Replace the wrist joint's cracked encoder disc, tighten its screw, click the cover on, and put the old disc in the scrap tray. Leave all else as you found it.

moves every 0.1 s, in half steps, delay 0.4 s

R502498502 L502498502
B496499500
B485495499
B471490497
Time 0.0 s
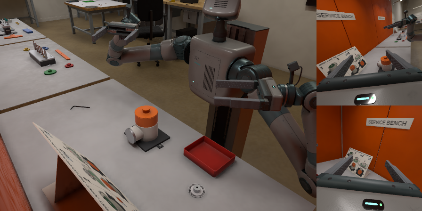C531 R449565484474507404403496525128e434622597 L543583409403507524525508597128e638657387

B458486496
B449484496
B445482495
B446482495
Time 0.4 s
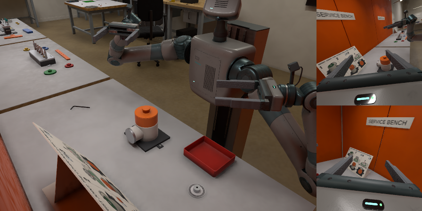C531 R451566486474508404403497526128e436621599 L545584411403507525525507597128e640657389

B450484496
B458487497
B470491497
B485495498
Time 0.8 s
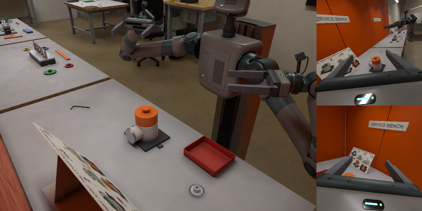C531 R465565505473507404404496527128e451621618 L558583429404507526526508596128e652657405

L496502496
hold
hold
hold
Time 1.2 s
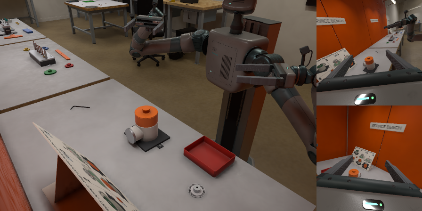C531 R478565522472507404404496528128e464622634 L570582445404507527527508596128e663657419

hold
hold
hold
hold
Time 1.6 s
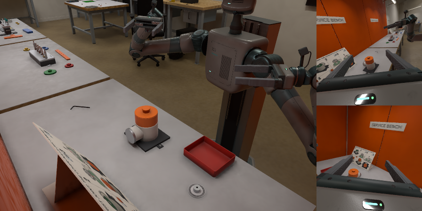C531 R477566521472507404404497528128e465622635 L568583443404507527527508596128e663657420

hold
hold
R504510492502500500500 L492510494500498498500
R503526476506500498500 L478526485500494494500
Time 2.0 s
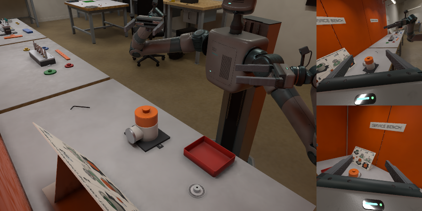C531 R477565522472507404404496528128e465622635 L569583444404507527527508596128e663657420

R504554448512502496500 L453554467502490490500
R508578426518504491500 L433576454504486486500
R511598408524504491500 L416596447503482482500
R515606401526504489500 L410606447503480478500
R519610401526504491500 L406612453503478478500
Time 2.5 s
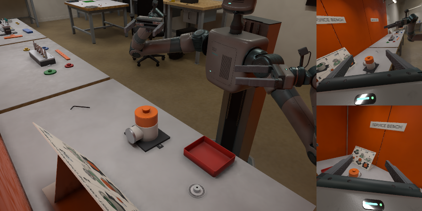C531 R478567520472508404404496528128e465622634 L568584443404508526527507596128e663657420

R525612401526504489500 L405614461503478476500
R529614403528504489500 L401616471503476476500
R533614405528504489500e511524390 L399614481503476474486
R537612407528504489500e515524391 L399602483503472472500
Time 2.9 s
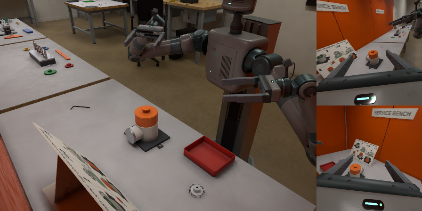C531 R478581507471520407404498529128e463625620 L555598435403516518519504598128e664660422

R541610411526504491500e519524397 L403582481505470468470
R537604415524502491500 L417550473505468466500e396438429
R534596421520502493500 L433522464505466466474e376440434
R524586425516502494500 L447496456505466466500e352450447
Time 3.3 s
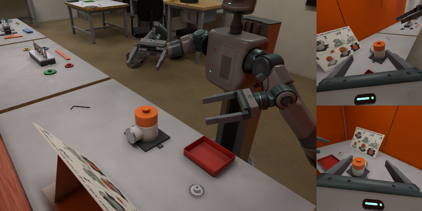C531 R482599491470535411405499531128e463630602 L539616430405529507508500600122e661659420

R516578425512502496496 L456474451505466466474e341446455
R504572426510502496500 L464458447505466464500e343430457
R496566428508500496497 L470444445505466464489e347412463
R490558432 L478442451503470468500e375410470
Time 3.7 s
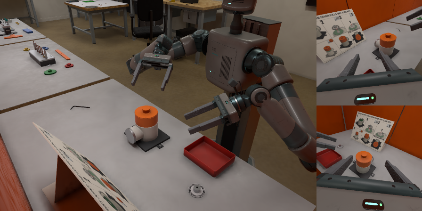C531 R488616476471548417406499533128e466634586 L525627426411546494491497600066e646652411

R486550434 L485450462503476474500e411418477
R484544442500500500500 L493464476502484484500e450440486
R486536450
R489524466
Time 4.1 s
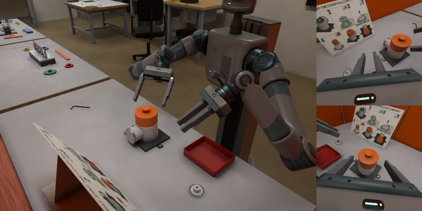C531 R489628464472555421406500534121e470638577 L518623417424562480472497596030e622642404

R493512482500500500503
hold
R500500500500500500496
hold
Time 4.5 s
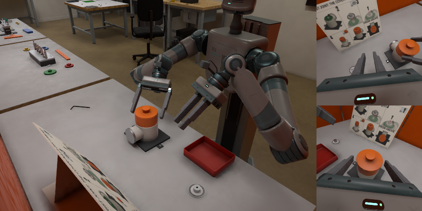C531 R486636453472556422406500533121e473641572 L516617412434570473462500593030e611631401

R502498502498500500464
hold
hold
hold
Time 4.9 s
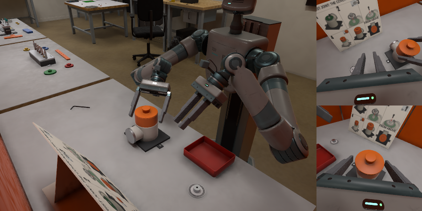C531 R485638451472556422406500533120e474642571 L516617411435571473462500592030e610630401

hold
hold
hold
hold
